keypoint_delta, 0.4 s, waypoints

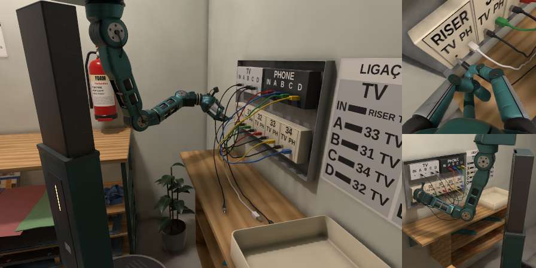R 128 273 1143, 78 57 -24, -60 60 -53, 13, tips 0 29 105, 7 4 151, -6 3 151. Base. Camera 493, 0 30 95, 100 -1 0

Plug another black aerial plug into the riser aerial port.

R500500500492508493508493506t500500500i490494494m511494493 B500500500
